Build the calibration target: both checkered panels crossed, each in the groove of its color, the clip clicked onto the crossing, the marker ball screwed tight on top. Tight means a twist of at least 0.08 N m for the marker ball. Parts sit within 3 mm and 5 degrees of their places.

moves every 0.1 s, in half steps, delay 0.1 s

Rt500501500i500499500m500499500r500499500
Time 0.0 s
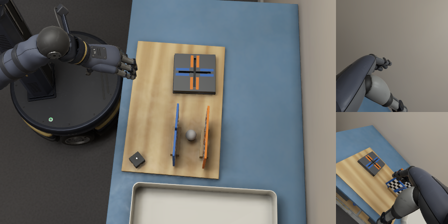C569 R453776390500600500599500516096t515488623i521606624m504606625r487607622l472604602e362768376 L501759524560489420420498440096t515512623i521394624m504394625r487393622l472396602e379793560

R513506493493502498500t500509501i500491501m500491500r500491500l500493504
R534514481482506498500t500511501i500487501m500488500r500488500l500491505
R556522466472508497500t500515501i500486501m500488500r500488500l501491504
R576532455462510495500t500513500i500488500m500488500r500488500l501490504
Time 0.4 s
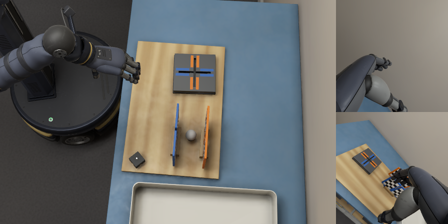C569 R460779385501599488599500512079t515500624i521592626m504595625r487595622l472596607e367767372 L501759525560489420420498440096t515512623i521394624m504394625r487393622l472396602e379793560

R583538451458512496500t500512500i500489500m500488500r500488500l500492503
R586538451455514496500t500513500i500489500m500488500r500488500l500487502
R586540451455514496500t500512500i500488500m500488500r500488500l500488500
R583544451456512498500t500510500i500489500m500488500r500488500l500490499
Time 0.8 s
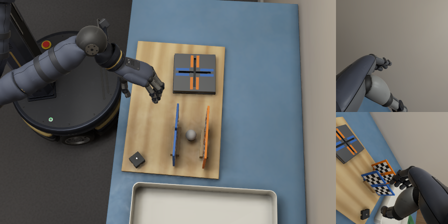C569 R479787373500590457600501502049t515515624i521578626m504580625r488580622l473581610e383765365 L501759524560489420420498440096t515512623i521394624m504394625r487393622l472396602e379793560

R583550451458512499500t500507500i500494500m500495500r500495500l500493499
R582554452459512501500t500502500i500497500m500495500r500496500
R566552462466508499500t500499500m500499500r500498500
R544548474477506500500t500506499i500495499m500497499
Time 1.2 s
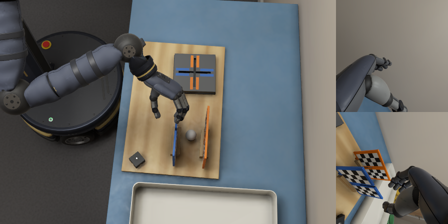C569 R495797362495574433600501494036t515521624i521571626m504572625r488573622l473574609e399767366 L502759524560490420420497440096t515512623i521394624m504394625r487393622l472396602e379793560

R523534489487502498500t500501500i500499500m500499500
R509514497t500508499i500496499m500497500
R500504500t500499500i500502500m500500501
R499500501500500500500
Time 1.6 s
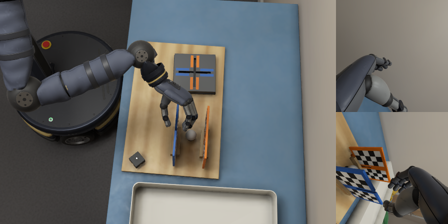C569 R498801360495570429600500493028t515526624i521568625m504570625r488572622l473574609e401769368 L501759524560489420420498440096t515512623i521394624m504394625r487393622l472396602e379793560

Rm500501500
R500500500t500499500m500498499r500499500l500499500
R499520496t500504500i500496500m500494499r500495500l500495500
R496548490m500495500r500495500l500495500
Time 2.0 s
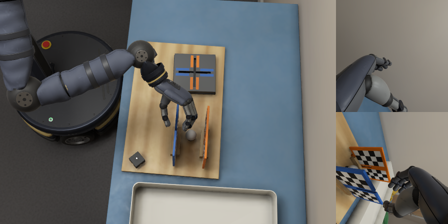C569 R498803360495570429600500492030t515524624i521570625m504569625r488570622l473572609e401769368 L501759525560489420420497440096t515512623i521394624m504394625r487393622l472396602e379793560

R495564486i500496500m500496500r500495500l500495500
R498564483t500503500i500496500m500496500r500495500l500495500
R499552487t500503500i500496500m500495500r500495500l500495500
R497536491i500496500r500495500l500496500
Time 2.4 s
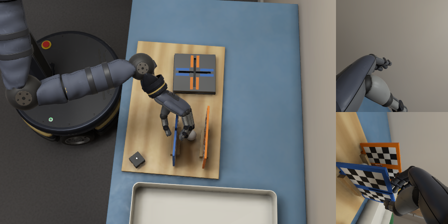C569 R497816357494570429600500492020t515529624i521564625m504563625r488563622l473565609e399772371 L501759524560489420420498440096t515512623i521394624m504394625r487393622l472396602e379793560

R499520496t500503500i500496500m500495500r500494500l500496500
R499508499t500503500i500496500m500495500r500495500l500496500
Rt500503500i500496500m500495500r500494500l500496500
Rt500504500i500495500m500495500r500494500l500496500
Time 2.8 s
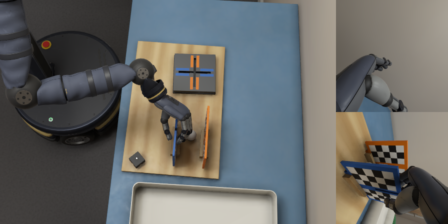C569 R497819356495570429600500492011t515532624i521559625m504557625r488557622l472560609e399773372 L501759524560489420420498440096t515512623i521394624m504394625r487393622l472396602e379793560

R500500500t500504500i500495500m500495500r500494500l500496500
Rt500504500i500495500m500495500l500496500
Rt500502500i500495500l500496500
Rt500501500i500499500m500499500l500494500
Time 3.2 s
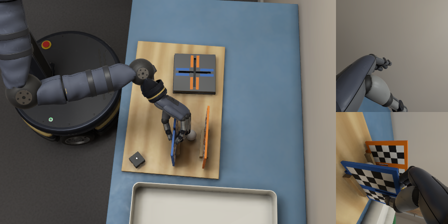C569 R497819356495570429600500492004t515534625i521554626m504552626r487552622l472556609e399773372 L501759525560489420420498440096t515512623i521394624m504394625r487393622l472396602e379793560

R500496500t500506498i500499499m500499499r500498499
R500488500t501511497i500497498m500498498
R500474500t501512496i500496498m500497498
R500460500
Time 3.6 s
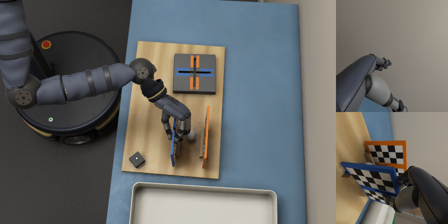C569 R497816356495570429600500493002t516535624i521553625m504552625r487551622l472551609e399772371 L501759524560489420420498440096t515512623i521394624m504394625r487393622l472396602e379793560

R500450500500502500500t500512496i499495498m500496498l500499500
R501448501r501498499
R501462501t500511497
R500482500t500510497i500493498
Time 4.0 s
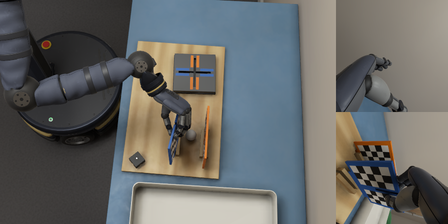C569 R497807356494570429600500492001t516537624i521554625m503552625r488550621l472550609e399770369 L501759524560489420420498440096t515512623i521394624m504394625r487393622l472396602e379793560

hold
hold
R501472504500496500500
R504444513501488501500e501472475
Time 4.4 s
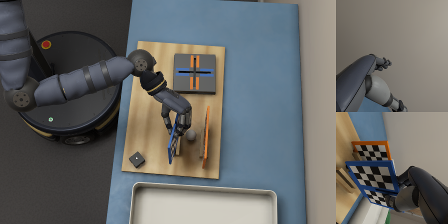C569 R497804357495570429600500493001t516536624i521554626m503552625r488550621l472550609e399769368 L501759524560489420420498440096t515512623i521394624m504394625r487393622l472396602e379793560

R505428528501478501500t499508497i499494497m501497499e498460466
R508430543501468501500e497456465
R509442547501462501500i499495498
R512454547503460500500r499500500
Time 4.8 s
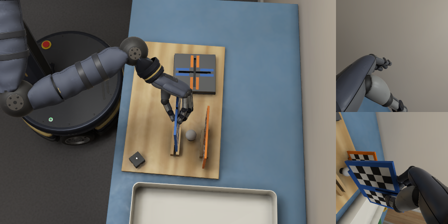C569 R499790365510571430599501515002t516536624i521554625m504552625r488550621l472550609e399760360 L501759524560489420420498440096t515512623i521394624m504394625r487393622l472396602e379792560

R512464547503462500500t499508498
R512470547501462501500m500498499
R510474545501460501500r500499500
R510478545501460501500
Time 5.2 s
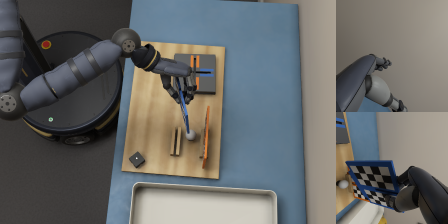C569 R503783375529571436590502543002t516536624i521554625m504552625r487550621l472550609e398752355 L501759524560489420420498440096t515512623i521394624m504394625r487393622l472396602e379792560

R510482545501462501500
R510484545500462503500
R510488545500462503500
R513492546501462501500
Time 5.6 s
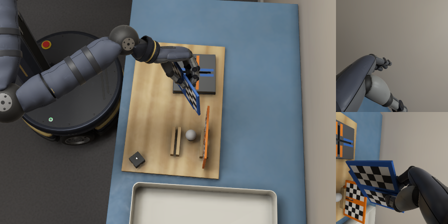C569 R506780385545572447574503567002t516536624i521554625m504552625r487550622l472550609e400743351 L501759524560489420420498440096t515512623i521394624m504394625r487393622l472396602e379792560

R513496546503460503500
R512498544501460501500
R512502544501462501500
R513508546500462503500
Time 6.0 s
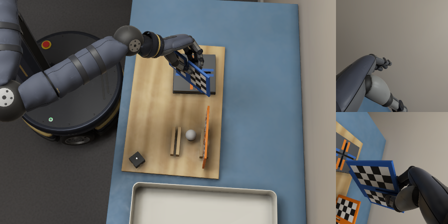C569 R509780396557573463551504586002t516536624i521554625m504552625r487550622l472550609e405731348 L501759524560489420420498440096t515512623i521394624m504394625r487393622l472396602e379792560

R513510543500460503500
R513514543500462503500
R513522543501462501500t498507497r501499500
R513530546501460501500
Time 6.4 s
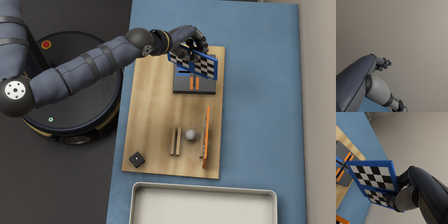C569 R512784406564574480525505597002t516536624i521554625m504552625r487550622l472550609e412730349 L501759525560489420420497440096t515512623i521394624m504394625r487393622l472396602e379792560

R515542544499460501500
R513556546499460501500
R512578541500464500500
R508592534500472500500
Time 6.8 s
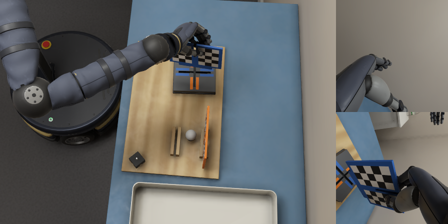C569 R515796416567575498497506600002t515536624i521554625m504552625r488550622l472550609e418745356 L501759524560489420420497440096t515512623i521394624m504394625r487393622l472396602e379792560

R504582521500482500500
R501560507
R499532501
R497510500499500501500
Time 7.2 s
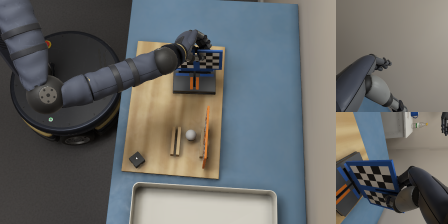C569 R516810419567575503489505599002t515536624i521554625m504552625r488550622l472550609e419755362 L501759524560489420420497440096t515512623i521394624m504394625r487393622l472396602e379792560

R499498501
hold
R500498500
R499504499501498501500
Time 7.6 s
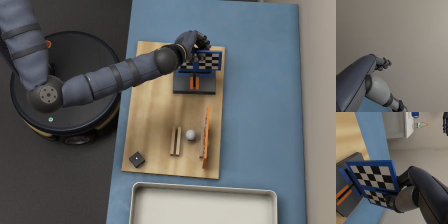C569 R516810419566575503489506599002t515536624i521554625m504552625r488550622l472550609e419755362 L501759524560489420420497440096t515512623i521394624m504394625r487393622l472396602e379792560

R499508499504494502500
R500508500
R500506500
R497506500
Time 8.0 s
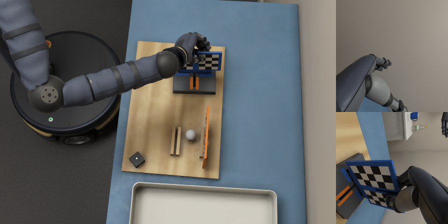C569 R516812419566575506486504599002t515536624i521554625m504552625r488550622l472550609e419756363 L501759524560489420420498440096t515512623i521394624m504394625r487393622l472396602e379792560

R494508500
R492506500
R492502500
R500504500500500506500
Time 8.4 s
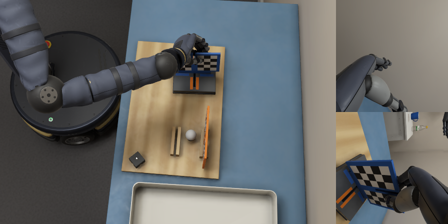C569 R514813419565575506486504599002t515536624i521554625m504552625r488550622l472550609e418756362 L501759524560489420420498440096t515512623i521394624m504394625r487393622l472396602e379792560

R510510502500500511500
R513512502
R508512500500500503500t498507498r500498499
hold
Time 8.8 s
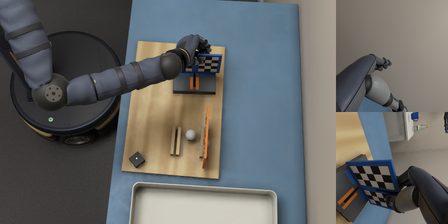C569 R516816419561579506486503599002t515536624i521554625m504552625r488550622l472550609e421758365 L502759525560489420420497440096t515512623i521394624m504394625r487393622l472396602e379792560

hold
R500500500
hold
hold
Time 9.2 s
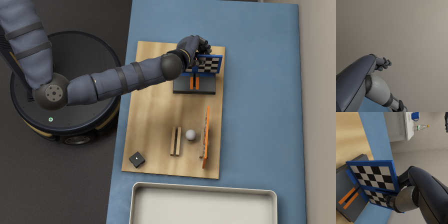C569 R516816419561579506486503599002t515536624i521554625m504552625r488549622l472550609e421758365 L501759524560489420420498440096t515512623i521394624m504394625r487393622l472396602e379792560

hold
Rt499504499i500498499m500499500r500499500
Rt499500500i500499500m500499500r500499500
Rt500498500i500502500m500502500r500502500l500502500
Rt500497500i500503500m500503500r500504500l500503500
R500502500t500496500i500504500m500505500r500505500l500505500
Rt500493500i500510500m500512500r501508499l500511500
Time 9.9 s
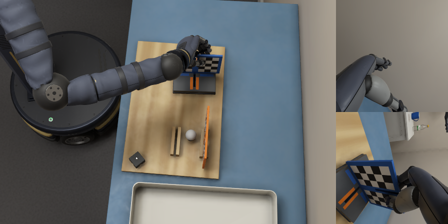C569 R516816419561579506486503599008t515532624i521557625m504555625r488553622l472553609e421758365 L501759524560489420420498440096t515512623i521394624m504394625r487393622l472396602e379792560

Rt500489500i500514500m500516500r500518500l499516501
Rt500493500r500515500l500516500
Rt500496500r499512500l500511500
Rl501506500
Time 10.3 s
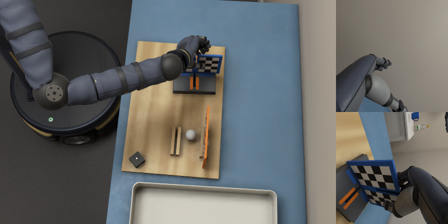C569 R516816419561579506486503599032t515523624i521570625m504570625r488569621l472571609e421758365 L501759524560489420420498440096t515512623i521394624m504394625r487393622l472396602e379792560

Rm500501500r500502500
hold
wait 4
R500468500
R500436497500502500500
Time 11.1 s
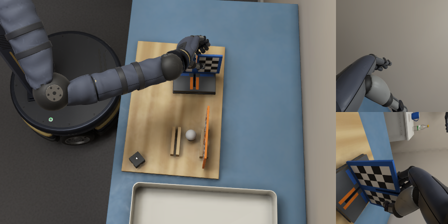C569 R516816419561579506486503599033t515523624i521571625m504571625r488572621l473573610e421757364 L501759524560489420420498440096t515512623i521394624m504394625r487393622l472396602e379792560

R502414490500512500500
R502410482500524500500
R504432469501538501500
R504462460501548501500
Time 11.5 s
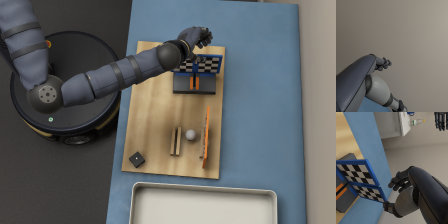C569 R517798415562579498499504600033t515523624i521571625m504571625r488572621l473573610e419746357 L501759524560489420420498440096t515512623i521394624m504394625r487393622l472396602e379792560

R505480456501552501500
R505486456501552501500
R507492458501552501500
R507496458501554501500
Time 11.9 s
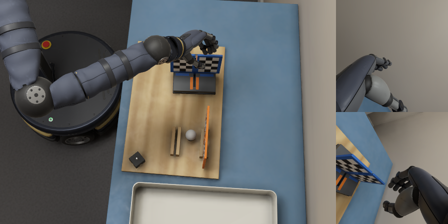C569 R518794405556580476536503593033t515523624i521571625m504571625r488572621l473573610e416742354 L501759524560489420420498440096t515512623i521394624m504394625r487393622l472396602e379792560

R505500456503554500500
R507500455501554499500
R507504455500554500500
R508506456500554500500
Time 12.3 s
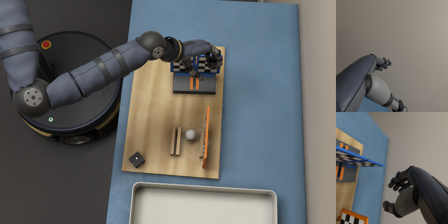C569 R519793395542580458569501572033t515523624i521571625m504571625r488572621l473573610e414750357 L501759524560489420420498440096t515512623i521394624m504394625r487393622l472396602e379792560

R508508456501554501500
R508510453501554501500
R508512453500554500500
R509516455500552500500
